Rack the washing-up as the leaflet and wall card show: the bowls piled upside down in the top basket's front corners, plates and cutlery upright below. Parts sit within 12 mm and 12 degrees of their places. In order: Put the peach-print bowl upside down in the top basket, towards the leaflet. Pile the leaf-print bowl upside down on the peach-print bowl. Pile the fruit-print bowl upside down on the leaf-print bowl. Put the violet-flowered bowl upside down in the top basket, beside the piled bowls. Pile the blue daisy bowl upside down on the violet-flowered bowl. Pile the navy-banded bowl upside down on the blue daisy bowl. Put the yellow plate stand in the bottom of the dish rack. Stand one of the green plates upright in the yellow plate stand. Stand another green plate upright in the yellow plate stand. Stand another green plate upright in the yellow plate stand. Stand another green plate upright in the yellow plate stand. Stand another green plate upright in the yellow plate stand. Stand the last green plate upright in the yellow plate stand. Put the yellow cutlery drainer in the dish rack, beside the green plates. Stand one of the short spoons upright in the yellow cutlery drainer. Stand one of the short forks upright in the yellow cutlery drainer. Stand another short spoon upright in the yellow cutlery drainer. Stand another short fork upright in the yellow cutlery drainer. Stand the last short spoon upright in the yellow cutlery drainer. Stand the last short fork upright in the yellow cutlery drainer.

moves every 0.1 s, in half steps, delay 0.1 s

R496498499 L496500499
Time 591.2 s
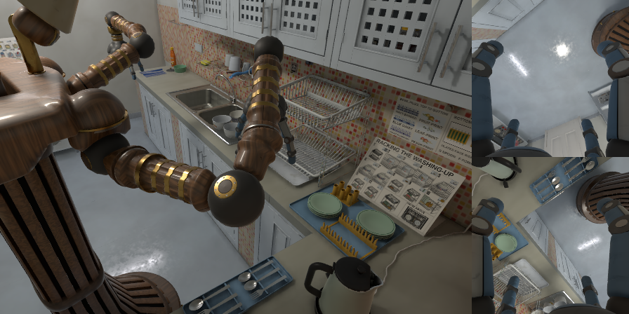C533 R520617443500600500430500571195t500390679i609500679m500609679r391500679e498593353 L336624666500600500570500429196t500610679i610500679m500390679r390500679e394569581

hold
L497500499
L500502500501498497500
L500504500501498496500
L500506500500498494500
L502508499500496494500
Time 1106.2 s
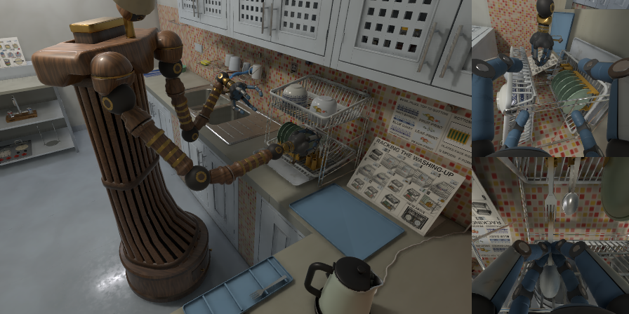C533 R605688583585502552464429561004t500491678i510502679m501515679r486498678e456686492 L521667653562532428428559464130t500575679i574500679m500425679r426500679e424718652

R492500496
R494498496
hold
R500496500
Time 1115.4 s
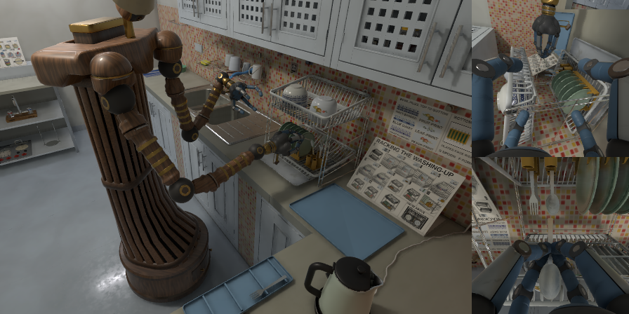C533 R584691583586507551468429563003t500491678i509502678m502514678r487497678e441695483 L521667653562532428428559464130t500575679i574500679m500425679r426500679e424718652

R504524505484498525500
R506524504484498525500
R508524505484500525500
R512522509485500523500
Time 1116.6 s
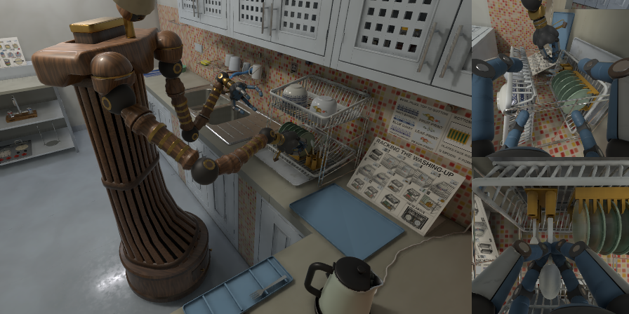C533 R589703587575548545492438578003t500491678i509502678m502514678r487497678e467666477 L521667653562532428428559464130t500575679i574500679m500425679r426500679e424718652

hold
R503502503496494501500t500511493i482498488m498481489r517503490
R510504505492490503500t500509494i484498490m498484490r514503491
R512502504493490505500t500508495i486498492m498486492r512503493
R512504504492492507500t500507496i488498493m499487493r511503494
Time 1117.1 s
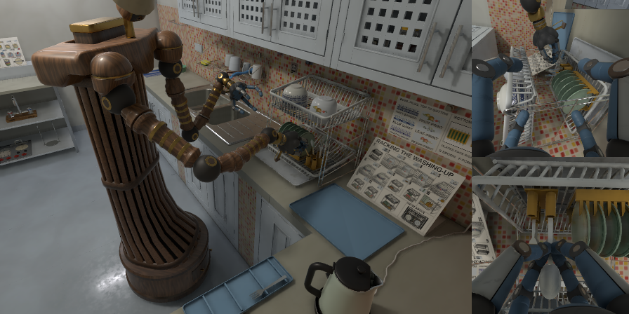C533 R591705588572551547489441580003t500491678i509502678m501514679r486497678e471659477 L522667653562532428428559464130t500575679i574500679m500425679r426500679e424718652

R515504505491494512500t500507496i489498493m499488493r510503494
R514506510489498517500t500506497i489498494m499489494r510503495
R517504511486500520500i490498494r509503495
R517504511485500523500t500506497m498490495
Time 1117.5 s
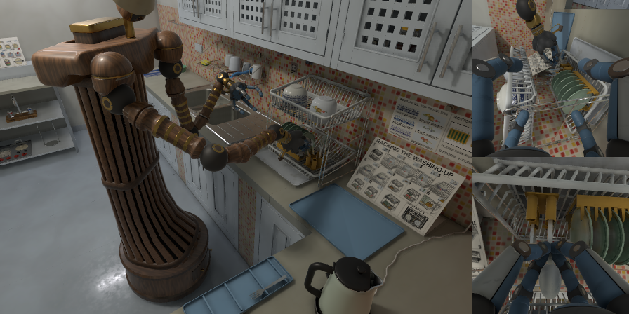C533 R594707590565561545493446584004t500490678i510501679m502514679r486497678e480646483 L522667653562532428428559464130t500575679i574500679m500425679r426500679e424718652

R515504512487500522500
R512506510487500522500t500506497i490499495r509503496e534452564
R512510509488500519500
R509514507488500515500i491499495r508503496
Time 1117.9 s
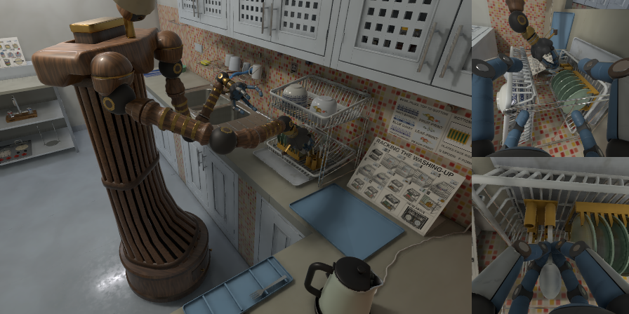C533 R598709592554575538501455589005t500490679i510502679m501515679r486497678e487636495 L522667653562532428428559464130t500575679i574500679m500425679r426500679e424718652

R504518505491500512500
R503516501495500508500
R499514498496500506500t500505497
R497508499m499490495
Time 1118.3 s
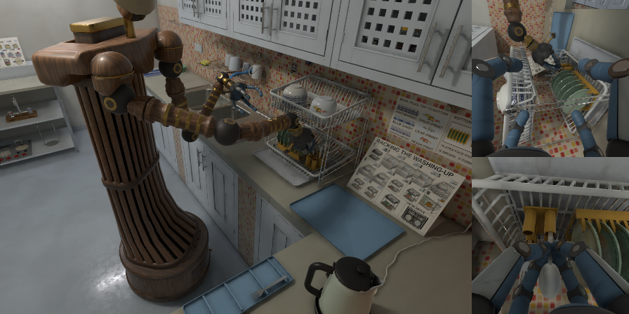C533 R600714593547582534504460592005t500490679i510502679m501515679r486498679e488636503 L522667653562532428428559464130t500575679i574500679m500425679r426500679e424718652

R496502499
hold
hold
hold
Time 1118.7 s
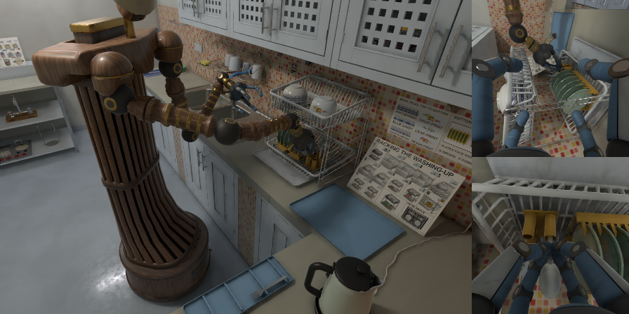C533 R599715593546582533504460592005t500490678i510502679m501515679r486498679e488636503 L521667653562532428428559464130t500575679i574500679m500425679r426500679e424718652

R497498497499500503500i492498495m499491495r507502496
R496500495t500504497
Rt500504498i493498496m499492496
R494498496r506503497
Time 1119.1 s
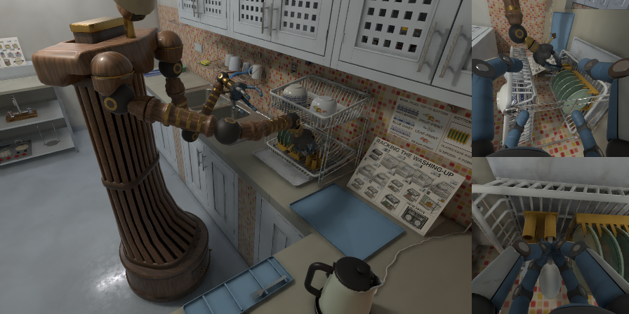C533 R599715593545583533505461592005t500490678i510501679m501515679r486497678e488636504 L522667653562532428428559464130t500575679i574500679m500425679r426500679e424718652

Rt500502499i496499497m499495497r504503498
Rt500497499i502499499m499499498r501503499
Rt500494500i505499500m498501500r499503500
Ri505499500m498501500r499503500
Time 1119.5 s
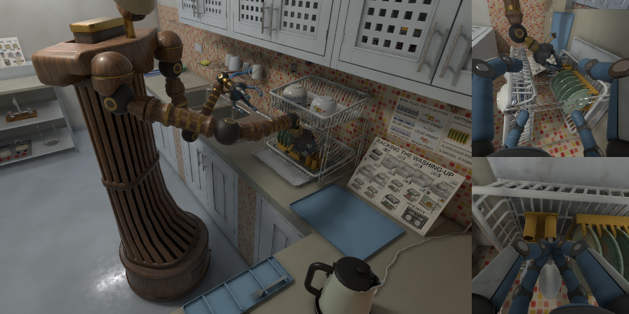C533 R599715593545583533505461592009t500487678i512501678m501516679r484498679e488636503 L522667653562532428428559464130t500575679i574500679m500425679r426500679e424718652

hold
Rt500497500i504500500m498502499r498502500
hold
R495498498r498502499
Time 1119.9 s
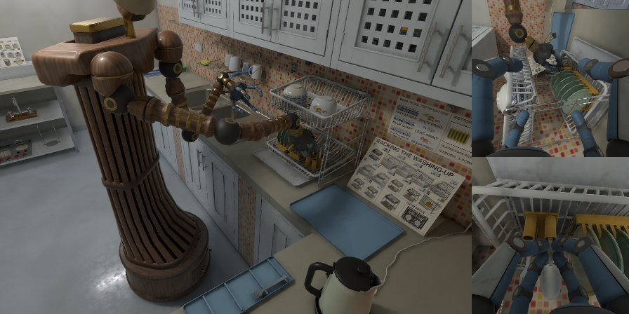C533 R599715593545583533505461592016t500483678i517500678m500519679r482500679e488636503 L522667653562532428428559464130t500575679i574500679m500425679r426500679e424718652

hold
Rt500497501i504500501m499503500r496501500
Rt500496500m499504500r495501500
Rm500503500r497500500
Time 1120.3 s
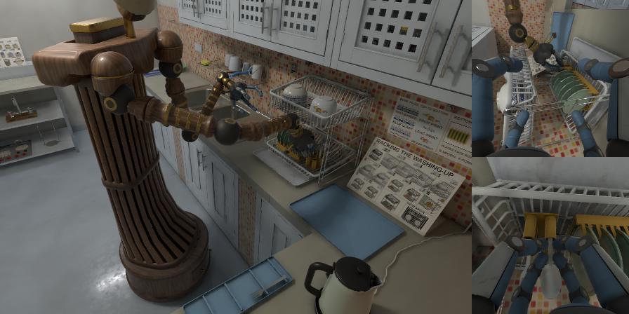C533 R599715592545583533505461592021t500480679i520500679m499521679r479501679e488636503 L522667653562532428428559464130t500575679i574500679m500425679r426500679e424718652

Ri502500500r499499500
Rt500497500i503500499m501502500r498499500
Rt500494500i506500499m501505500r495499500
Ri506500500
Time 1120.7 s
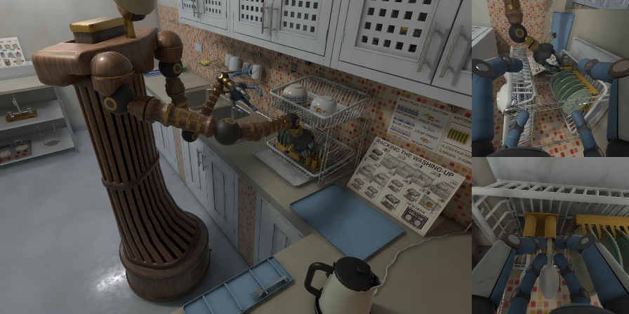C533 R599715592545583533505461592028t500476679i523500678m500524678r476500678e488636503 L522667653562532428428559464130t500575679i574500679m500425679r426500679e424718652

hold
R497496497t500497500i504500500m500503500r497500500
Rt500496500i505500500m500505500r495500500
hold
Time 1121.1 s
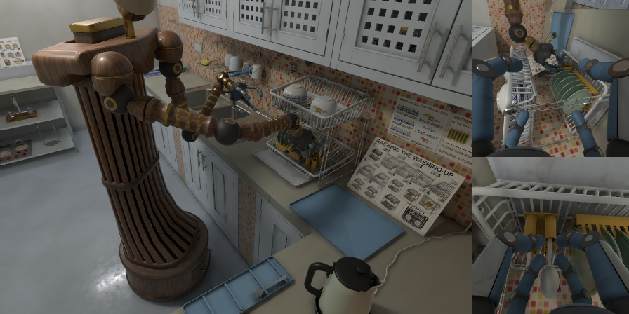C533 R599715592545583533505461592038t500471678i529500678m500528678r471500678e488636503 L522667653562532428428559464130t500575679i574500679m500425679r426500679e424718652

hold
R495498498t500497500i503500500m500503500r497500500
R483498489502500495500
R469498479504500492500t500497500i503500500m500503500r497500500
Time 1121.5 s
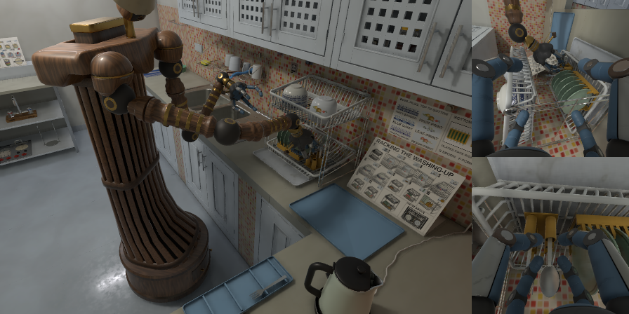C533 R598715592546582533504460592045t500467678i533500678m500532678r467500678e488637500 L522667653562532428428559464130t500575679i574500679m500425679r426500679e424718652

R464498472505500492500e485508442
R465498474507500491500t500497500i503500500m500504500r496500500e484508444
R472498481507500491500t500495500i505500500m500505500r495500500
R481496488505500492500t500497500i503500500m500504500r497500500
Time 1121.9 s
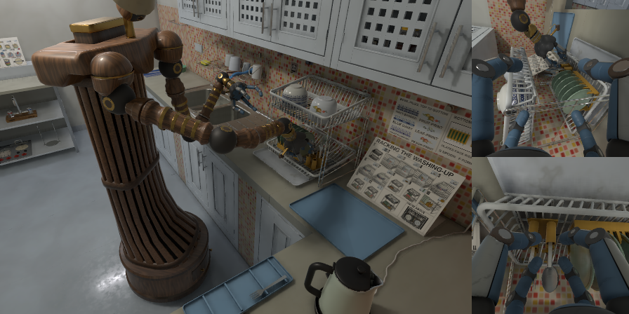C533 R591715587552577537502456590053t500464678i536500678m500536678r464500678e484639487 L521667653562532428428559464130t500575679i574500679m500425679r426500679e424718652

R492494490506502494500t500493500i508500500m500508500r493500500
R500496494508502493500t500497500i504500500m500504500r497500500
R502496495507502491500t500492500i508500500m500508500r492500500
R504494492507502491500t500497500i503500500m500503500r497500500
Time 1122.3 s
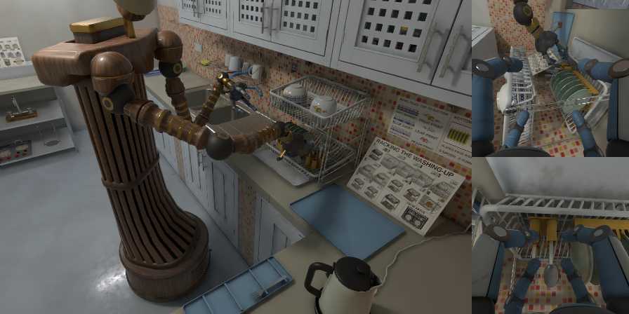C533 R591714586557572539500452588065t500458678i542500679m500542678r458500678e481642483 L522667653562532428428559464130t500575679i574500679m500425679r426500679e424718652

R504492492507502491500t500492500i508500500m500507500r492500500
R502494495505502492500t500497500i503500500m500503500r497500500
R501496496505502492500t500492500i508500500m500508500r492500500
R502496493507504491500t500497500i503500500m500503500r497500500
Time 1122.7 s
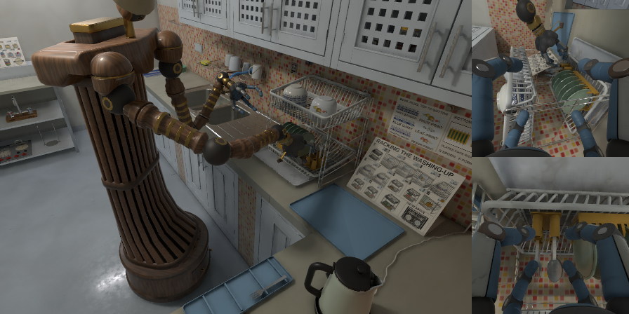C533 R592713584562566542498448585077t500451679i548500679m500548679r452500678e479646480 L521667653562532428428559464130t500575679i574500679m500425679r426500679e424718652

R504496492507504491500t500493500i508500500m500508500r492500500
R504494492507502491500t500498500i503500500m500503500r497500500
R505494496507502491500t500493500i508500500m500508500r492500500
R508496497506502494500t500497500i503500500m500503500r497500500
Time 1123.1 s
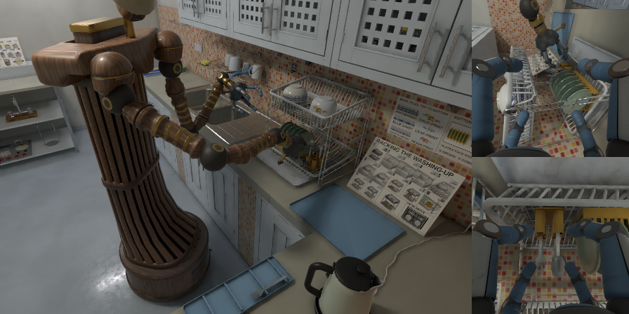C533 R594712583567560544497444582090t500445679i555500679m500555679r446500679e475652478 L521667653562532428428559464130t500575679i574500679m500425679r426500679e424718652

R514498503504502494500t500492500i508500500m500508500r492500500
R519500510t500489500i511500500m500511500r489500500
R521502516t500485500i516500500m500516500r484500500
R523500517t500483500i518500500m500518500r482500500
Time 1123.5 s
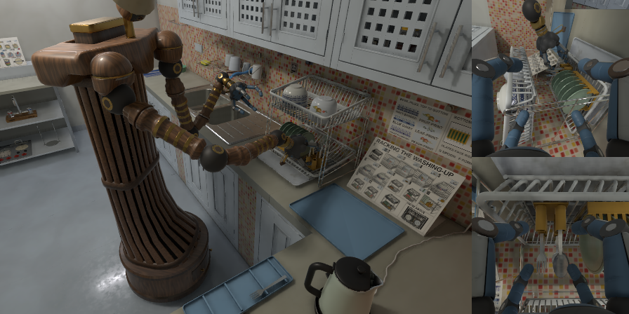C533 R599712586569558544496442581113t500433679i566500679m500566679r434500679e477653482 L522667653562532428428559464130t500575679i574500679m500425679r426500679e424718652

R523500517t500487500i514500500m500514500r486500500e519486536
R521498516e519486536
R512498509e511492524
Re503496509
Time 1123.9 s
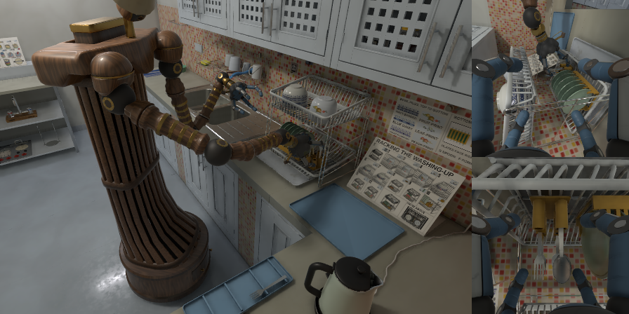C533 R604713589569558544496442581139t500420679i579500679m500579679r421500679e480650488 L522667653562532428428559464130t500575679i574500679m500425679r426500679e424718652

hold
hold
R506508504t500501500i499500500m500499500
R517516511r501500500
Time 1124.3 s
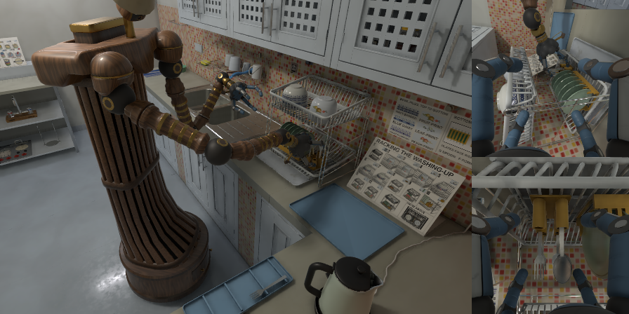C533 R604714589569557544496442581139t500420679i579500679m500579679r421500679e480650490 L521667653562532428428559464130t500575679i574500679m500425679r426500679e424718652

R519520512
R521518510t500502500i498500500m500498500r502500500
R518514508t500503500i495500500m500495500r505500500
R519508510502502499500t500502500i498500500m500498500r502500500
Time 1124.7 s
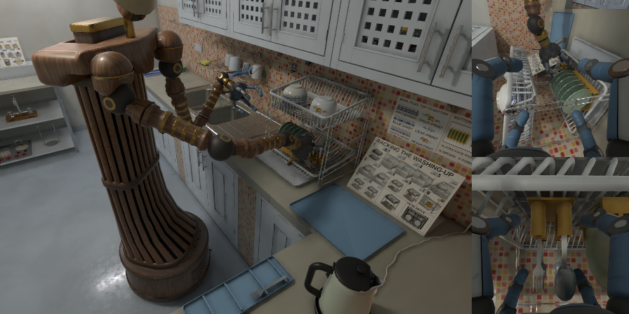C533 R610718592569558544496442581135t500422679i578500679m500578679r423500679e482650497 L522667653562532428428559464130t500575679i574500679m500425679r426500679e424718652

R519506510t500502500i496500500m500496500r504500500
R516502514i500499500m500499500r500500501
R516502515m500499500r500500501
R517502513t500503500i497500500m500497500r503500500
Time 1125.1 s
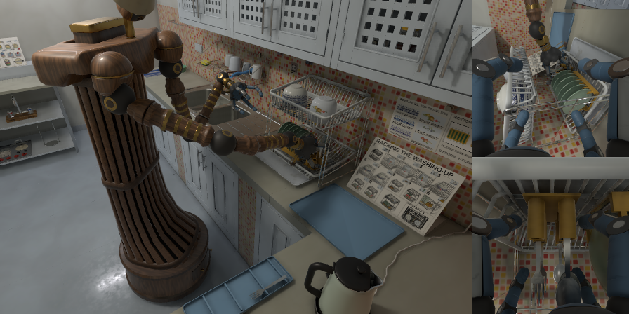C533 R614720595569557544497441581131t500424679i575500679m500575679r424500679e484648506 L522667653562532428428559464130t500575679i574500679m500425679r426500679e424718652

R509502507t500505500i495500500m500495500
R500500500t500507500i492500500m500492500r506500499
R495500498t500511500i489500500m500489500r510500500
R495500498t500502500i497500500m500497500r503500500
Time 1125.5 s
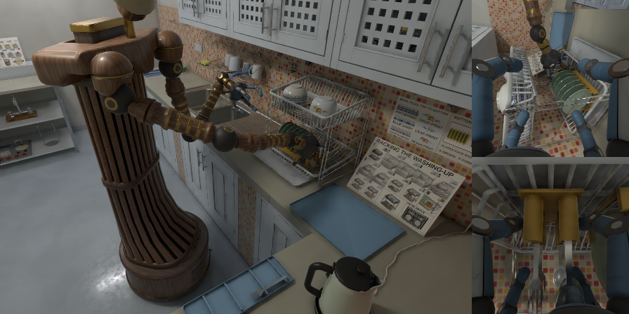C533 R616721597569557544497442581117t500432679i568500679m500568679r430500679e485648509 L522667653562532428428559464130t500575679i574500679m500425679r426500679e424718652

Rt500504500i493500500m500494500r508500500
R494500500t500503500i497500500r503500500
Rt500510500i491500500m500495500r509500500
R495498498t500505500i495500500m500495500r505500500
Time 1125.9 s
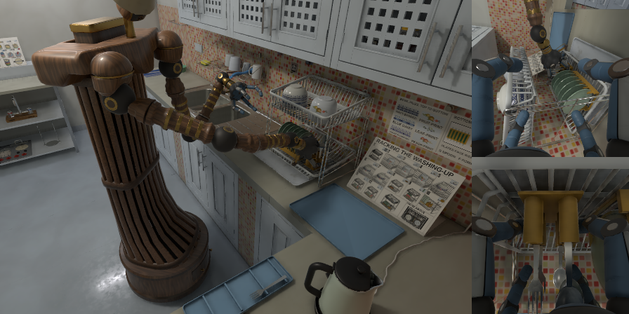C533 R616721597569557544497442581105t500437679i562500679m500562679r437500679e485648509 L522667653562532428428559464130t500575679i574500679m500425679r426500679e424718652

R492498495t500505500i495500500m500495500r505500500
R489498493t500504500i496500500m500495500r505500500
R490498495t500502500m500498500r503500500
R492498496t500505499i493500499m500494499r507500499
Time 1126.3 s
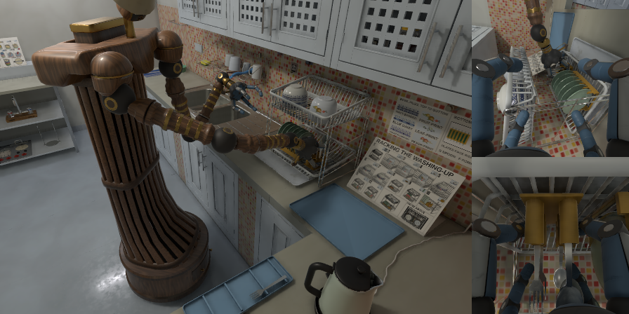C533 R615721596569557544497442581095t500443679i557500679m500557679r443500679e484649507 L521667653562532428428559464130t500575679i574500679m500425679r426500679e424718652

R493498498t500501500i498500500m500498500r501500500
R493496498t500504499i495500499m500494499r506500499
R490496497t500499500i502500500m500501500r499500500
hold
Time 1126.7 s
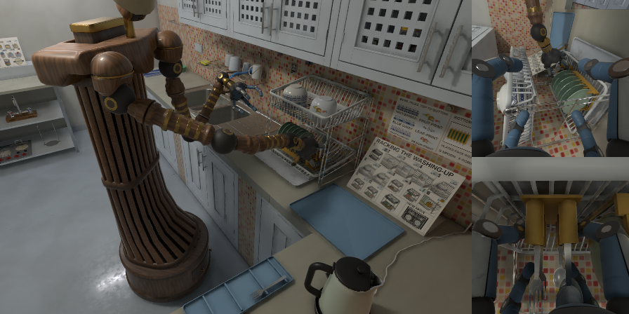C533 R614721596569557544497442581088t500446678i553500678m500553678r447500678e484649506 L522667653562532428428559464130t500575679i574500679m500425679r426500679e424718652

R492496496t500498501
R492496496e504492501
R492498496
R494498496
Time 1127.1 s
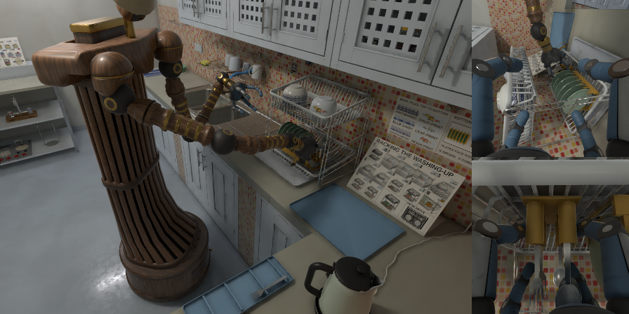C533 R614721595569557544497442581092t500444679i555500678m500555678r445500678e484649505 L522667653562532428428559464130t500575679i574500679m500425679r426500679e424718652

hold
R495496498
hold
Ri501500501
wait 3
R493498498
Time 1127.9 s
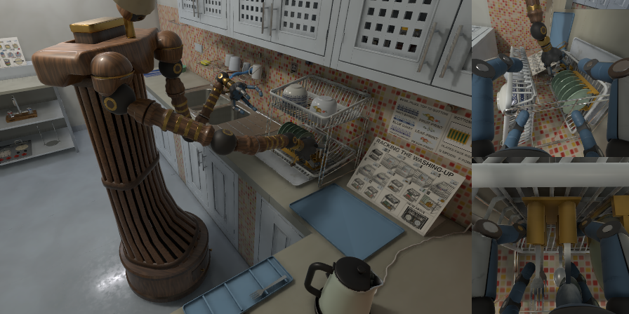C533 R614721595569557544497441581092t500444679i557500679m500556678r445500678e484649505 L521667653562532428428559464130t500575679i574500679m500425679r426500679e424718652

hold
hold
Ri499499499
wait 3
R494498500
R491498499i499499500
R490498497
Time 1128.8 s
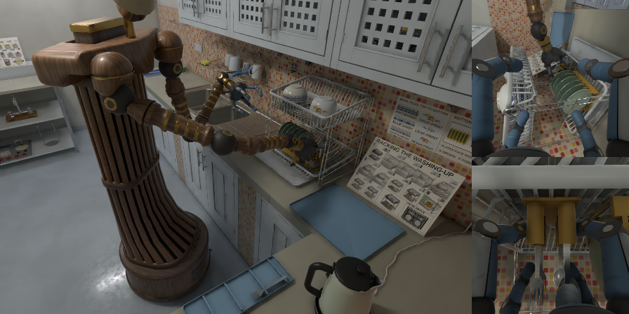C533 R613721595569557544497442581092t500444679i556500679m500556678r445500678e484649504 L522667653562532428428559464130t500575679i574500679m500425679r426500679e424718652

hold
R492498496
hold
R493498498
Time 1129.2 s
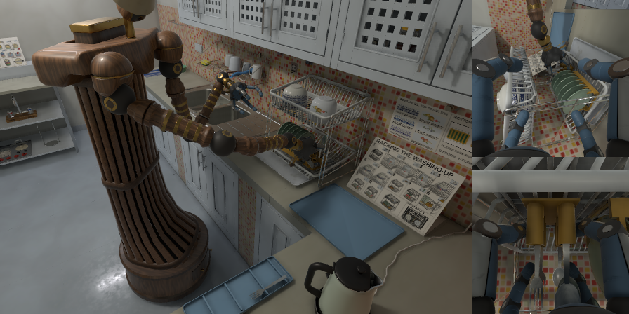C533 R612721594569557544497442581092t500444679i556500679m500556678r445500678e484650503 L522667653562532428428559464130t500575679i574500679m500425679r426500679e424718652

R493498498
hold
R493498498
hold
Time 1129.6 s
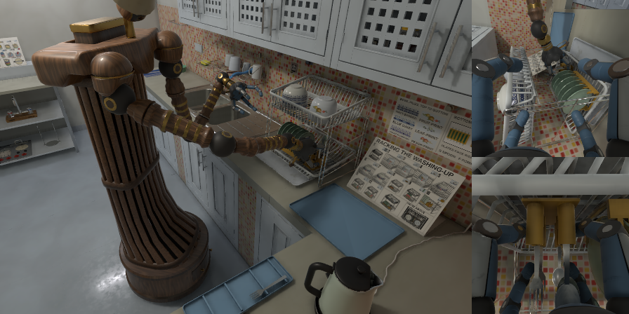C533 R612721594569557544497442581092t500444679i555500679m500556678r445500678e483650502 L521667653562532428428559464130t500575679i574500679m500425679r426500679e424718652

Ri500499500
hold
Rt500501499
hold
Rt500499499i503499500m500502500r497500500
R497496499t500498500
R500496500t500493500i508499500m500506500r494500500
R502494499t500492501i508500500m500507501r493500501
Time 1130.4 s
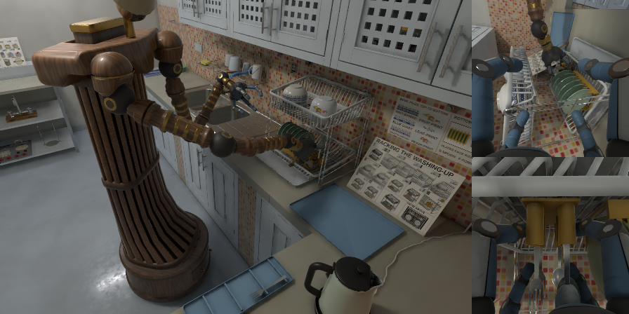C533 R612721594569557544497442581094t500443678i558500679m500557678r443500678e483650503 L522667653562532428428559464130t500575679i574500679m500425679r426500679e424718652

R502492499t500494500i505500500
R500490500t500492500i508501500m500509500r491500500
R498490501t500496500i504500500m500505500r495500500
R496490499t500492500i509500500m500509500r491500500
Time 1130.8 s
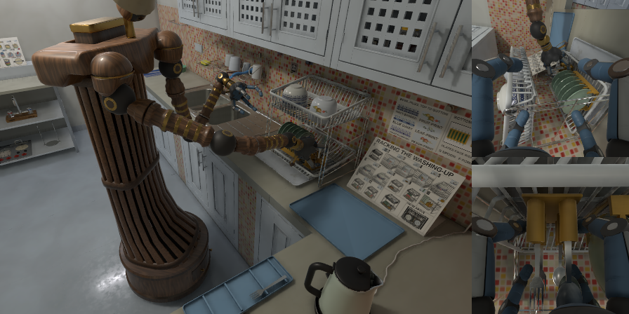C533 R613720595569557544497442581112t500434679i566500679m500565679r434500679e484649503 L522667653562532428428559464130t500575679i574500679m500425679r426500679e424718652

R485490493t500489500i512500500m500512500r488500500
R467488480t500489500i512500500m500512500r488500500
R456486473
R456486471
